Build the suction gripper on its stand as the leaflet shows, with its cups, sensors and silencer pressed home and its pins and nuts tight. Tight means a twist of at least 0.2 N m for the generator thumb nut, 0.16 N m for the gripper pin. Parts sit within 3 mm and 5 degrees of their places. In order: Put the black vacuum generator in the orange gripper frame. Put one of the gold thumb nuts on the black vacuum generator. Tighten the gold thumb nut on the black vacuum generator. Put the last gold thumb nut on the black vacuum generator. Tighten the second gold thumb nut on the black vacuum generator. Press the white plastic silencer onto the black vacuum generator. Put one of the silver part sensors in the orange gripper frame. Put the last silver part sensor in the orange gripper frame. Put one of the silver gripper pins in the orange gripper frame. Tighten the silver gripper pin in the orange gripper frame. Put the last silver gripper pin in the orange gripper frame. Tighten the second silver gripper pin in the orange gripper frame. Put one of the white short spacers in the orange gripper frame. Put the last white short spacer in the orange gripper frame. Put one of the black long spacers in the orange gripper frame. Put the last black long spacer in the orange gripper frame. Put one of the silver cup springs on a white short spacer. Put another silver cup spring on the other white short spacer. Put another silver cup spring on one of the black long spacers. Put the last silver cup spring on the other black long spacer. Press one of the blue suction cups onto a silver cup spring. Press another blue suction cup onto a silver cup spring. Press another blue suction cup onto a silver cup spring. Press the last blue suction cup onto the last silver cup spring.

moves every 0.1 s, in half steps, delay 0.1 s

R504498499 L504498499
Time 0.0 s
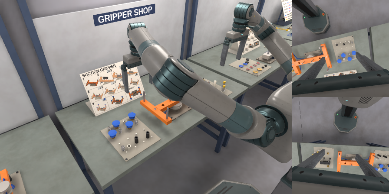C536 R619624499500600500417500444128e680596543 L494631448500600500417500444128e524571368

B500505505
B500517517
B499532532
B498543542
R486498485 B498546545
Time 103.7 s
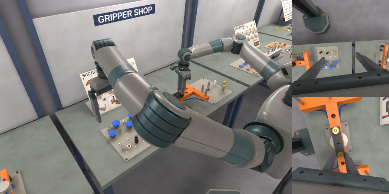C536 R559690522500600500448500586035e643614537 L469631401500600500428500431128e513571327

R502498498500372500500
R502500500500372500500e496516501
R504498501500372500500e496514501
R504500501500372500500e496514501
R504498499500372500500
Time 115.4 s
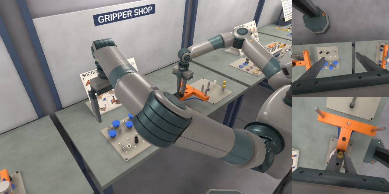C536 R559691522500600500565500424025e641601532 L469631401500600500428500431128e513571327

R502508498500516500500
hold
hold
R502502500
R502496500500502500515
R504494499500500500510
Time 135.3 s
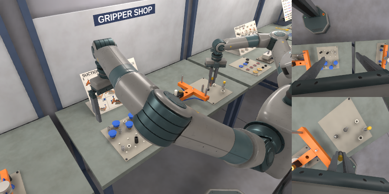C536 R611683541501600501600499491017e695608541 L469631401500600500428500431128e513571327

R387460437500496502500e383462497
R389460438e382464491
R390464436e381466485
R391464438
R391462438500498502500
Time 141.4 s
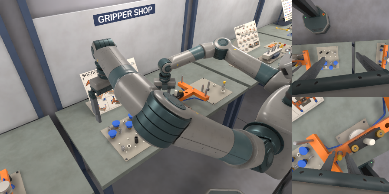C536 R528695497500600500600500498042e610611517 L469631401500600500428500431128e513571327

R502450500
R506418501500500500503
R516400503
R535398518500500500494
R558410537
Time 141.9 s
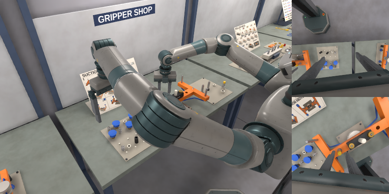C536 R529681498500600500600500498045e612605516 L469631401500600500428500431128e513571327

R584438554e578460540
R604466563
R614492569
R615508571
R611518571
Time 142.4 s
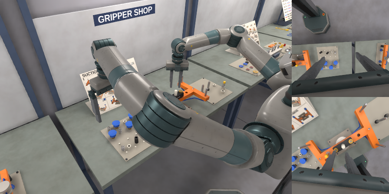C536 R552671512499600500600501498039e636596528 L469631401500600500428500431128e513571327

R610524568500500498496
R611526571
R613524573
R613522573e608520533
R614520569e609520526
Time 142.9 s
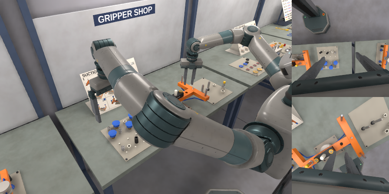C536 R573676526500600500600500498035e655600536 L469631401500600500428500431128e513571327

R614520567e608522521
R614520565e609528517
R616520565500500500503e610530511
R620522566500500500497e611532506
R618524568
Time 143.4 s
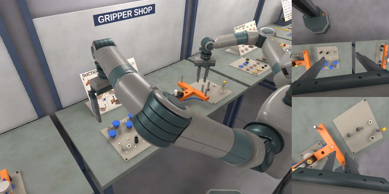C536 R599681541499600500600501498037e681605541 L469631401500600500428500431128e513571327

R614522567
R612524567
R612524565
R616524567e588534485
R616524567e585532481
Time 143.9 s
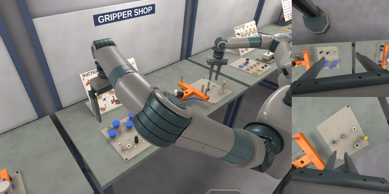C536 R624687556499600500600501498032e706614540 L469631401500600500428500431128e513571327

R616526569e577532479
R610530564
R597534558
R581540547
R557540533
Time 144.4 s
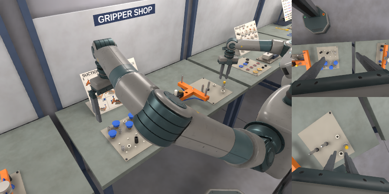C536 R648694571499600500600501498032e724621535 L469631401500600500428500431128e513571327

R533534518
R515520507
hold
hold
R500498498
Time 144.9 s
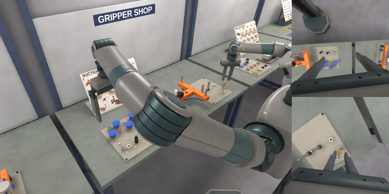C536 R654700575500600500600500498032e728625533 L469631401500600500428500431128e513571328

hold
hold
hold
R499498496
hold
R499498496
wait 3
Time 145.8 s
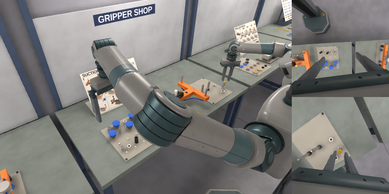C536 R654700574500600500600500498032e728625533 L469631401500600500428500431128e513571328

R500500502
R499504506
R499518506
R500532502
R498546500
R498552498
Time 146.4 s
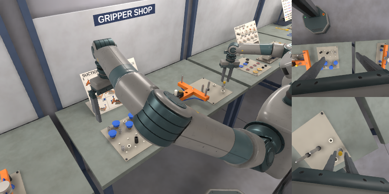C536 R653704575500600500600500498032e727626534 L469631401500600500428500431128e513571328

R498548498
R498536498e489504506
R500520500e491498505
hold
R500500498
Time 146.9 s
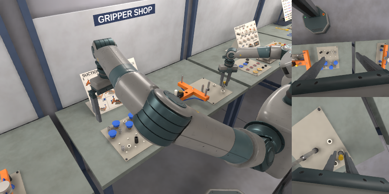C536 R653713576500600500600500498032e726628535 L469630401500600500428500431128e512571327

hold
R500498498500500500468
hold
hold
hold
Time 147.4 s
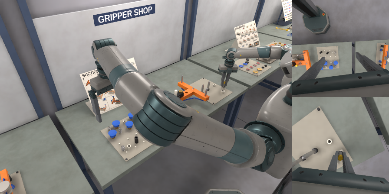C536 R653713576500600500600500498017e726628535 L469631401500600500428500431128e512571327

R498494498
R498484498
R499468496
R495442495
R486424489
R459416477
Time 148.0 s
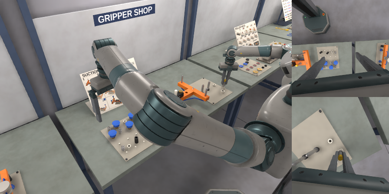C536 R652707575500600500600500498017e726627535 L469630401500600500428500431128e512571327

R434422462
R413434450e438456519
R404444444
R399452441
R397458441
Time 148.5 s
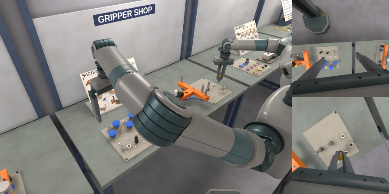C536 R636692567500600500600500498017e718619537 L469631401500600500428500431128e513571328

R397464441
R399468441e408462514
R398470443
R396472443
R395476441
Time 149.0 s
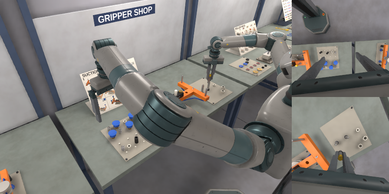C536 R610684553500600500600500498017e694609541 L469631401500600500428500431128e513571328

R395478439
R395482439e393474495
R395486441e390476491
R393492440e386482488
R397500441e389490486
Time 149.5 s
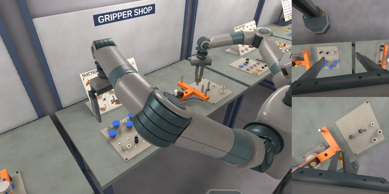C536 R588681541500600500600500498017e676605541 L469631401500600500428500431128e513572327

R411514450
R430526461
R458532476
R480532488
hold
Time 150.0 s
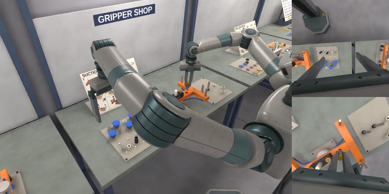C536 R571686532500600500600500498017e655605538 L469631401500600500428500431128e513571327

R502510498
hold
hold
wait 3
R504498501
R506498503
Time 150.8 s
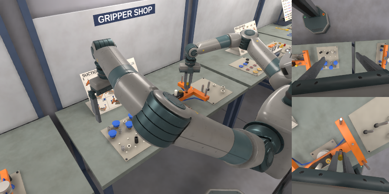C536 R571687532500600500600500498017e655606539 L469631401500600500428500431128e513571327

hold
hold
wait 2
R502500500
R502504500
R504508499
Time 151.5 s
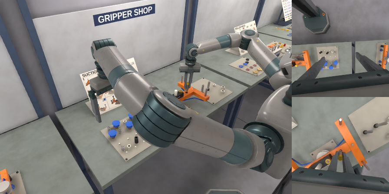C536 R571688532500600500600500498017e656606539 L469631401500600500428500431128e513571327

R504510499
R504514499
R504516499
R504512499
hold
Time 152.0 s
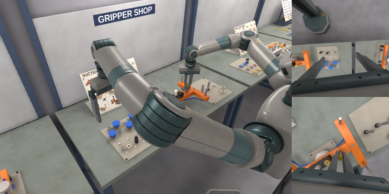C536 R572691532500600500600500498017e656607539 L469631401500600500428500431128e513571327

hold
R502500500
hold
hold
R504508499
R505516497
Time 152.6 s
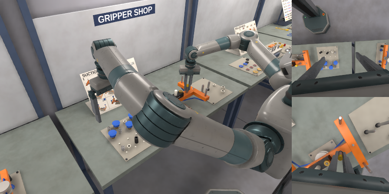C536 R572691532500600500600500498017e655608539 L469631401500600500428500431128e513571327

R505520497
R502520498
R502516500
R502512500
R504510501
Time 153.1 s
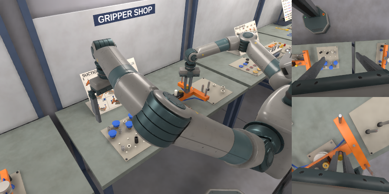C536 R572695532500600500600500498017e655610540 L469631401500600500428500431128e513571327

hold
hold
R504504501
R504498501
hold
hold
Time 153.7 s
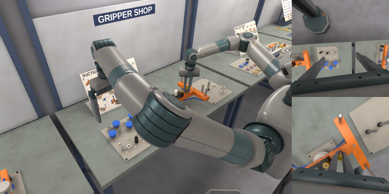C536 R572695532500600500600500498017e655610540 L469631401500600500428500431128e513571327

hold
R504498501500500500525
hold
hold
hold
R502494498
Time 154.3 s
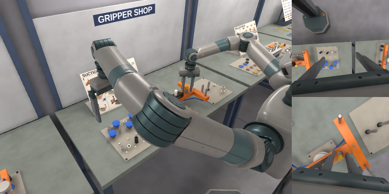C536 R572695532500600500600500498042e655610540 L469631401500600500428500431128e513571327

R500482498
R500464498500498500500
R502440500500486500500
R506422503500472500503
R522416516500462500500
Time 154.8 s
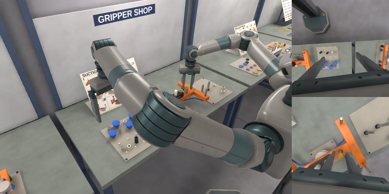C536 R572688532500600500600500503042e656608539 L469631401500600500428500431128e513571327

R541424532500458500500e539472499
R562456550500458500496
R578488563500458500495
R585518568500458500500
R587530568500458500500
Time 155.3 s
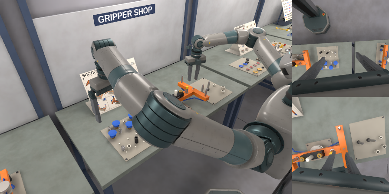C536 R584678543500600500593500537040e670605541 L469631401500600500428500431128e513571327

R582538565500458500500
R577542560500458500500
R573550556500458500500
R570554549502458500500e554534506
R562554541502458500500
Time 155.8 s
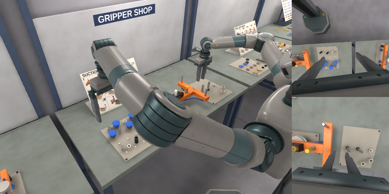C536 R600687556500600499578501563040e683613543 L469631401500600500428500431128e513571327

R551550533502458500500
R533542522500458500500
R516530511500462500500
R508518503500474498500
hold
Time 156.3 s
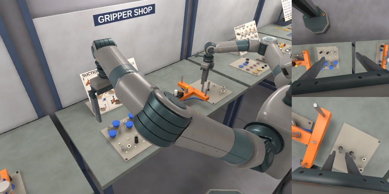C536 R608698562500600500553501585040e691619544 L469631401500600500428500431128e513571327

hold
hold
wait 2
R501498496
hold
hold
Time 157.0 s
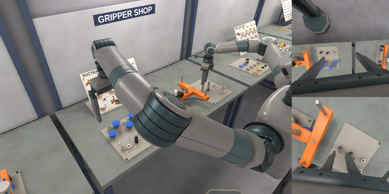C536 R608698561500600500552500585040e691619544 L469631401500600500428500431128e513571327

R500498498
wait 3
R502510500
R502524500
R502542500
R500556500
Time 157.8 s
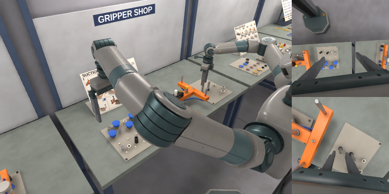C536 R608700561500600500552500585040e691621544 L469631401500600500428500431128e513571327

R500568500
R500576500e485530505
R502570498
R502560498
R503542496
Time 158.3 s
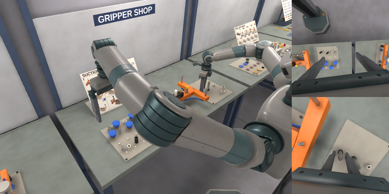C536 R608714562501600500552500585040e689626545 L469631401500600500428500431128e513571327

R503528496
hold
R502506498
hold
R502498498500500502460
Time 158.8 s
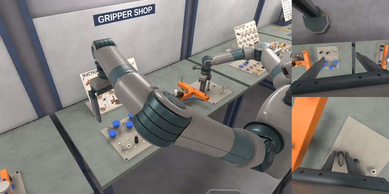C536 R608721561500600500552500585040e688629545 L469631401500600500428500431128e513571327

hold
hold
hold
R500496498
R500484500
R502468500500496500500
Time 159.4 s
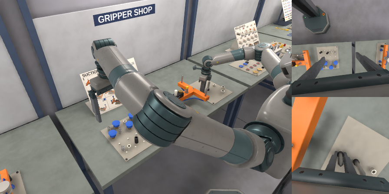C536 R608721561500600500552501585025e689629545 L469631401500600500428500431128e513571327

R500442500500484500500
R498420498500468500500
R492398490500458500500e495456495
R483388483500454500500e485450495
R465388469500454498500e468448494
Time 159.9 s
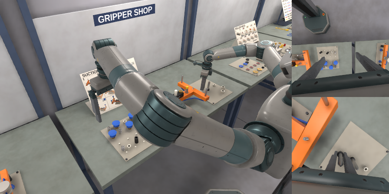C536 R608708561499600500538501592025e690624545 L469631401500600500428500431128e513571327

R451396455500454498500e454452496
R435410444500452498500e436456495
R424420438500452500500e426460493
R413432430500454500500e414466491
R408442425500454500500e407470487
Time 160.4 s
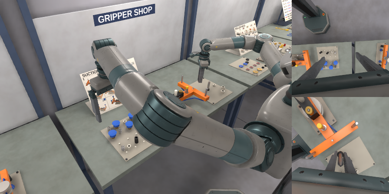C536 R596687552500600500502500600025e681613543 L469631401500600500428500431128e513571327

R409454421500454500500e403474485
R411466419500454502500e405480483
R411474417500454502500e406486479
R413480417500454502500e403490477
R409484419500452500500e397494472
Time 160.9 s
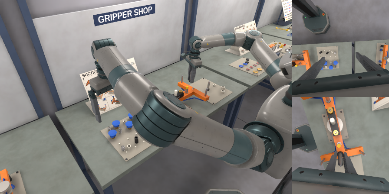C536 R575677535500600500467500594025e660607540 L469631401500600500428500431128e513571327

R407486420500452500500e394496467
R406486422500454500500e393498461
R406484424500454502500e396500457
R406488424500454502500e399504453
R406492424500454502500e398508447
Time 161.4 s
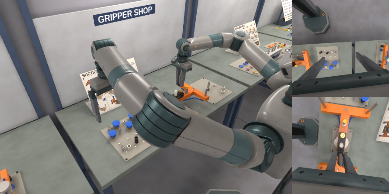C536 R554674517501600500436501576025e637606532 L469631401500600500428500431128e513571327

R406498424500454502500e399512441
R407500427500454502500e399514437
R407508429500454502500
R407520429500454502500
R413540430500454502500
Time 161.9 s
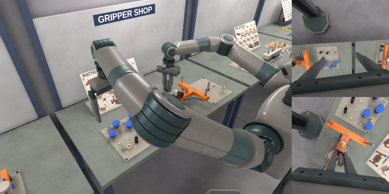C536 R532674501501600499413501549025e615608520 L469631401500600500428500431128e513571327

R423554433502452502500
R442566447502452502500
R466570465502454502500
R485562483500454502500
R495546495500456502500
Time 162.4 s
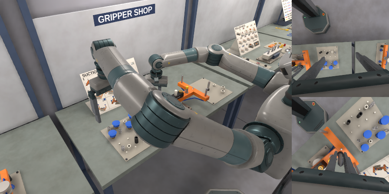C536 R515686487501600500401501514025e599617507 L469631401500600500428500431128e513571327

R500524498500470502500
hold
R502500498500496500500
hold
hold
